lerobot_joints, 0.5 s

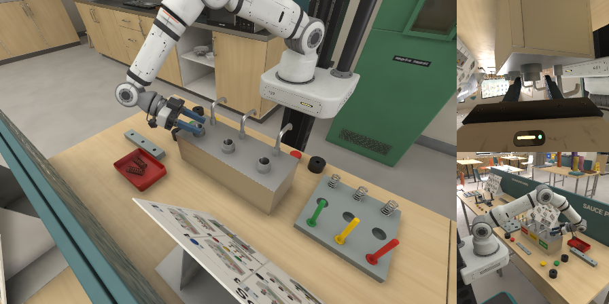R joints 24 60 76 33 101 24, 551 -92 158, -45 78 -43, -87 -50 0, 48. Torso joints 580. Base. Camera 903 322 556, -55 -46 -70, -63 78 -2
{"j1.pos": 24.3, "j2.pos": 60.1, "j3.pos": 76.3, "j4.pos": 32.6, "j5.pos": 100.9, "j6.pos": 24.3, "grip.pos": 44, "t1.pos": 580.2, "forward.pos": 0.0, "left.pos": 0.0, "turn_left.pos": 0.0}

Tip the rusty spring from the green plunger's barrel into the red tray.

{"j1.pos": 24.3, "j2.pos": 60.7, "j3.pos": 75.8, "j4.pos": 32.6, "j5.pos": 100.9, "j6.pos": 24.3, "grip.pos": 30, "t1.pos": 580.2, "forward.pos": 0.0, "left.pos": 0.0, "turn_left.pos": 0.0}
